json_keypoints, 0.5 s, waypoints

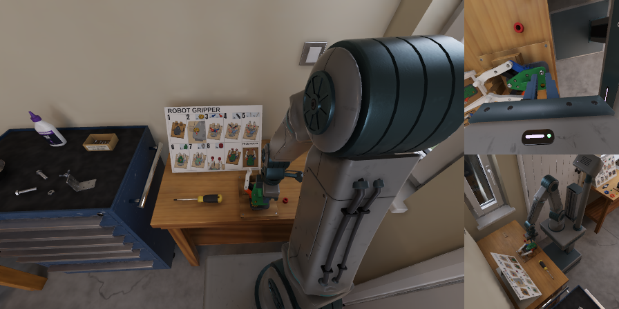R 348 5 101, 0 0 -100, -99 12 0, 14. Base. Camera 3 146 704, 68 -3 -73, -5 -100 0
{"arm": {"points": [348.7, 4.7, 221.4, 365.4, 2.6, 101.3, 331.2, 6.7, 101.4]}, "base": [0.0, 0.0, 0.000]}

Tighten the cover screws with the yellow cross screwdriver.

{"arm": {"points": [348.4, 5.0, 284.9, 365.0, 2.8, 164.8, 330.8, 6.9, 165.0]}, "base": [0.0, 0.1, 0.000]}
